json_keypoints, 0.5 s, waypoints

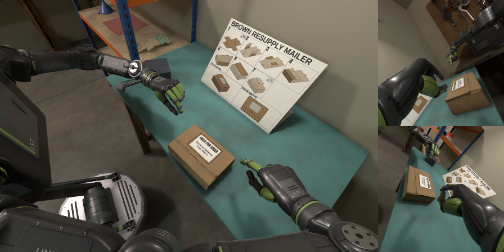R 573 -392 132, 7 31 -95, 21 93 31, 0, tips 33 78 94, 29 110 121, 6 40 64, -10 38 59, -22 38 54. L 501 -75 141, 21 -76 -62, -24 57 -79, 6, tips 15 -31 124, 15 -61 126, 7 -43 74, -10 -40 66, -21 -39 59. Base. Camera 334 -435 591, 30 51 -80, 88 -48 3
{"right": {"points": [563.6, -428.2, 246.2, 570.6, -400.8, 129.2, 574.7, -382.3, 135.5], "thumb": [32.5, 77.9, 94.1], "index": [28.8, 109.8, 121.4], "middle": [5.6, 40.2, 63.8], "ring": [-9.7, 37.9, 58.7], "little": [-22.3, 37.7, 54.2]}, "left": {"points": [475.9, 16.0, 215.1, 497.9, -67.7, 131.0, 504.2, -82.6, 151.5], "thumb": [15.5, -31.4, 124.3], "index": [15.3, -61.5, 125.7], "middle": [6.6, -43.5, 74.1], "ring": [-9.7, -40.0, 65.8], "little": [-21.3, -38.6, 59.2]}, "base": [0.0, 0.0, 0.000]}

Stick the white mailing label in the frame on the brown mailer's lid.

{"right": {"points": [564.3, -429.0, 247.1, 571.0, -402.8, 129.8, 575.1, -384.2, 135.8], "thumb": [32.3, 78.1, 94.8], "index": [28.9, 109.5, 121.4], "middle": [5.5, 39.5, 64.5], "ring": [-9.7, 38.1, 58.8], "little": [-22.1, 37.8, 54.4]}, "left": {"points": [473.0, 21.2, 219.0, 494.1, -60.7, 132.3, 502.1, -79.2, 158.0], "thumb": [15.5, -23.4, 124.3], "index": [15.3, -70.5, 125.7], "middle": [6.6, -43.5, 74.2], "ring": [-9.8, -39.9, 65.8], "little": [-20.7, -38.7, 58.9]}}
